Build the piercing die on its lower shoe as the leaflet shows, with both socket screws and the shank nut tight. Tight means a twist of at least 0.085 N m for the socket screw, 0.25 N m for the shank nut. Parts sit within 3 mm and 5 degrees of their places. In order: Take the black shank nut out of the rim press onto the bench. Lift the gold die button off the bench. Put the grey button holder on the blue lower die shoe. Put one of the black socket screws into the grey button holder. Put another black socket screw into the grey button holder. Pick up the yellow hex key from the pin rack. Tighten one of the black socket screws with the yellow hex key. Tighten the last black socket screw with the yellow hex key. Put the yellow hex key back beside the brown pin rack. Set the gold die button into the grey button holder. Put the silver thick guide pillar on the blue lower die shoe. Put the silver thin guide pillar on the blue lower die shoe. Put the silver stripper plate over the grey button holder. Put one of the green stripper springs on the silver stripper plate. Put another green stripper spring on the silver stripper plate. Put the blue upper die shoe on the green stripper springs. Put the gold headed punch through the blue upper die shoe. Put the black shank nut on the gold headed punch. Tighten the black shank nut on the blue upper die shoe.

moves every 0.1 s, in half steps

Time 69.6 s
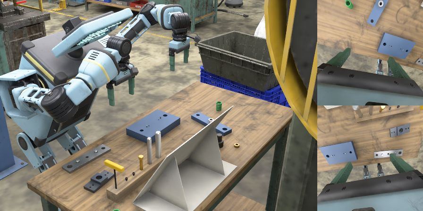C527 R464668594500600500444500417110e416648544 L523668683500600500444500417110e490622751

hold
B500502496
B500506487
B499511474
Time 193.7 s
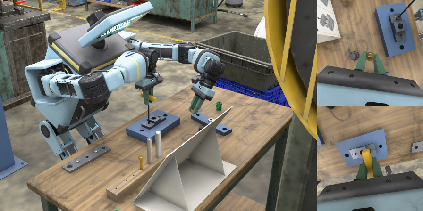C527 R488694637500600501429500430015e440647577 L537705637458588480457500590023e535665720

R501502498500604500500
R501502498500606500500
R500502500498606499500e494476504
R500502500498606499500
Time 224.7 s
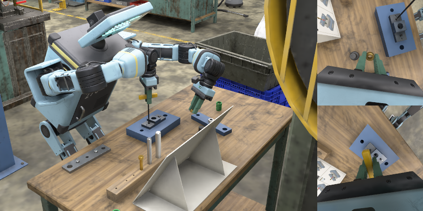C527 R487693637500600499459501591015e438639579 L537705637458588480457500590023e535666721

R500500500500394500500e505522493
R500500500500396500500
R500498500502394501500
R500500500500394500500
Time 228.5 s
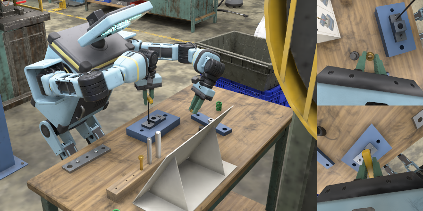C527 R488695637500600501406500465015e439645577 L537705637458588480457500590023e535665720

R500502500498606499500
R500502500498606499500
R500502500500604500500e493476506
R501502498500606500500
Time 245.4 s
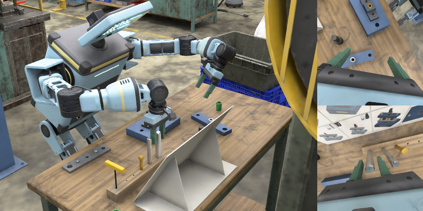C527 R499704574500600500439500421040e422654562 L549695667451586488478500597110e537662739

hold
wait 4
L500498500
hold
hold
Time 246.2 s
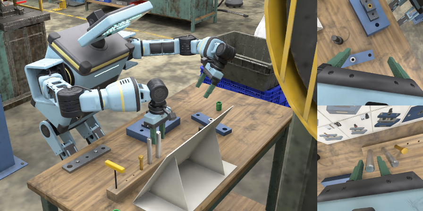C527 R499703574500600500439500421040e422654562 L549695667451587489478500597110e537662739

hold
R502500501500500500460
hold
R500500500
hold
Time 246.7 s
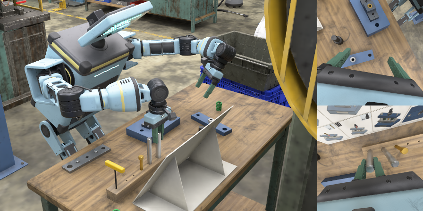C527 R499703574500600500439500421022e422654562 L549695667451587489478500597110e537662739

hold
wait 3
R500492500
R500484500
R500470500
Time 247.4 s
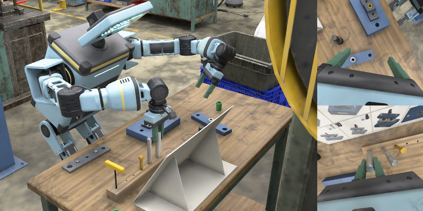C527 R499702574500600500439500421022e422654562 L549695667451587489478500597110e537662739

R500462500500500500500
R502452501
R501450503
R501452503
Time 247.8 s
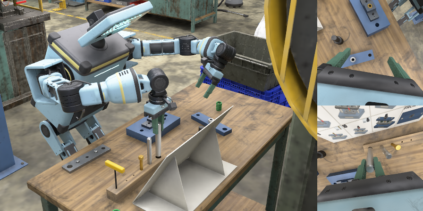C527 R499692574500600500439500421022e423650563 L549695667451587489478500597110e537662739

R500458506
R501460529e508474512
R504464554
R507476574
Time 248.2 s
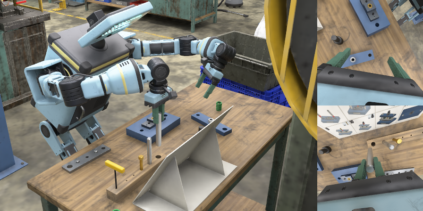C527 R500684582500600500439500421022e425645566 L549695667451587489478500597110e537662739

R508490585
R508500587
R508500587
R508498587e530488527
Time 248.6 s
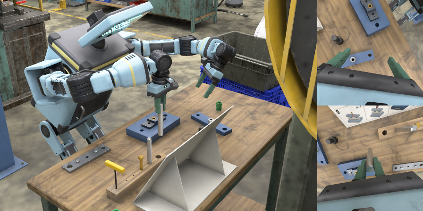C527 R502684602500600500439500421022e431643570 L549695667451587489478500597110e537662739

R508496585
R507498583
R508500587
R508498587
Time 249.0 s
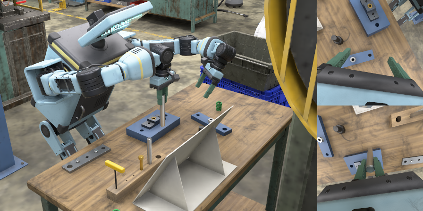C527 R503684618500600500439500421022e438641578 L549695667451587489478500597110e537662739

R506498587e534486544
R506498587
R506498587
R508498585
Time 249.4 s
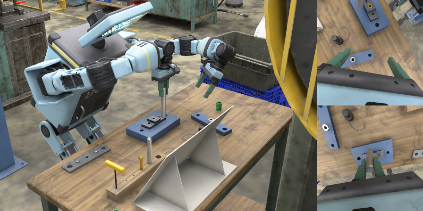C527 R505685640500600500439500421022e446639588 L549695667451587489478500597110e537662739

R508500585
R508500587
R507504583
R504520564e521502543
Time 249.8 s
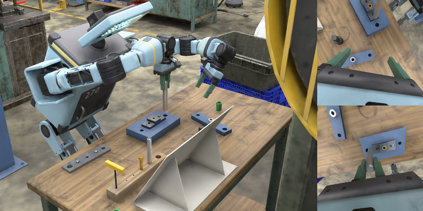C527 R507686658500600500439500421022e454639601 L549695667451587489478500597110e537662739

R503534540
R500534515
R498526504
R498512499
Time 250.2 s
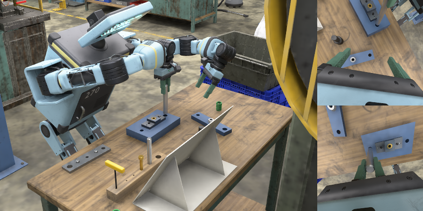C527 R507693662500600500439500421022e456641604 L549695667451587489478500597110e537662739

hold
hold
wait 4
R500502500
R499506502
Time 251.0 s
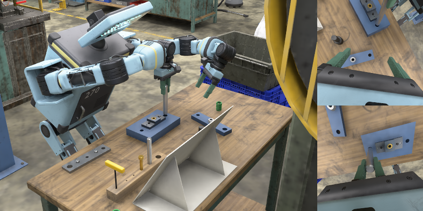C527 R507694662500600500439500421022e456642604 L549695667451587489478500597110e537662739

R497508501
R497506501
R500506500
R500504500
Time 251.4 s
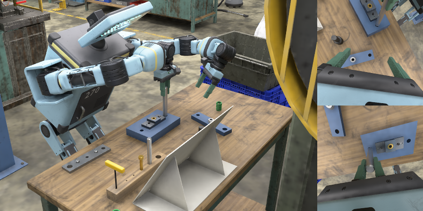C527 R507696662500600500439500421022e456643603 L549695667451587489478500597110e537662739

R500504500
R500504500
R500504500
R500504500
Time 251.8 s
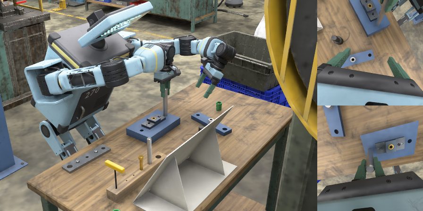C527 R507697662500600500439500421022e456644603 L549695667451587489478500597110e537662739

R498504499
R498504499
hold
hold
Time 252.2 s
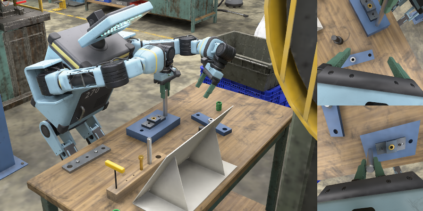C527 R507698662500600500439501421022e457644603 L549695667451587489478500597110e537662739

hold
R500504500
R500508500
R500510500
R500508500
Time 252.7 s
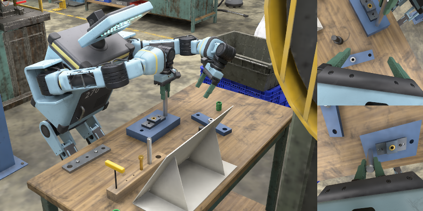C527 R507700662500600500439500421022e457645603 L549695667451587489478500597110e537662739

R498508499
R498506499
hold
hold
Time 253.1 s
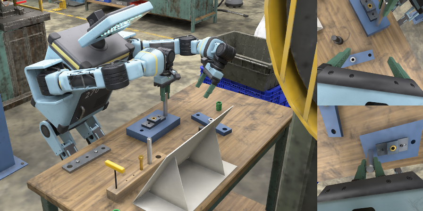C527 R507702662500600501439501421022e457646602 L549695667451587489478500597110e537662739

hold
R500500500
R500504500
R500506500
R500504500
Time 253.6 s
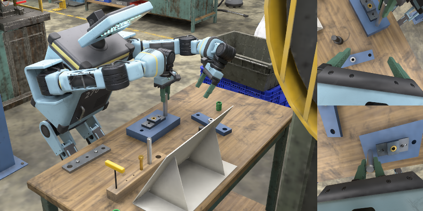C527 R507703662500600500439500421022e457647602 L549695667451587489478500597110e537662739

hold
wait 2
R500500500
R500504500
R500504500
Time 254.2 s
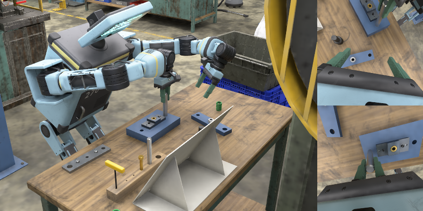C527 R507704662500600500439500421022e457647603 L549695667451587489478500597110e537662739

R500506500
hold
hold
R500508500
R500510500
R500512500
hold
R500514500
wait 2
R500508500
R500504500
R500500500
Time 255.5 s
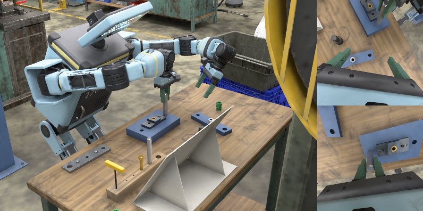C527 R507704662500600500439500421022e457647603 L549695667451587489478500597110e537662739

R500496500
R500492500
R500490500
hold
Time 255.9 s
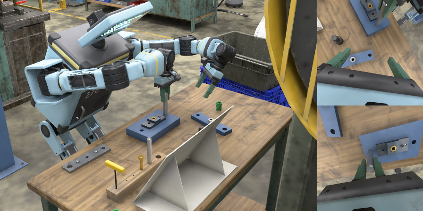C527 R507703662500600500439500421022e457647603 L549695667451587489478500597110e537662739

hold
hold
R500502500
R498506499
R498508499
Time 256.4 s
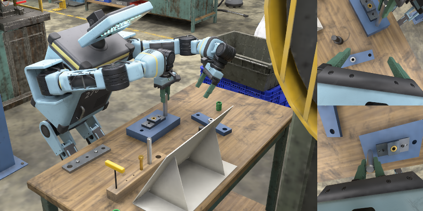C527 R507704662500600500439501421022e457647602 L549695667451587489478500597110e537662739

R501508498
R501512498
R501516498
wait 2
R501508498
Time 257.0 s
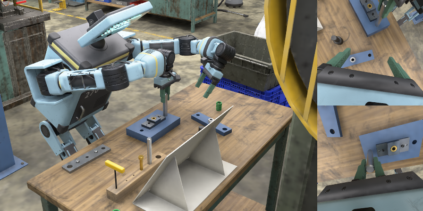C527 R507704662500600500439501421022e457648602 L549695667451587489478500597110e537662739

R501500498
R500498500
Re499494502
hold
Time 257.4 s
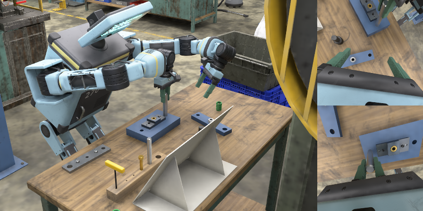C527 R507704662500600500439500421022e457647602 L549695667451587489478500597110e537662739

hold
R500500500500500500514
hold
hold
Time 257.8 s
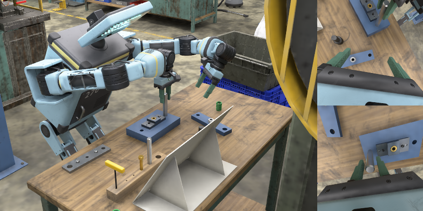C527 R507704662500600500439501421036e457647602 L549695667451587489478500597110e537662739

hold
R500502500
hold
hold
hold
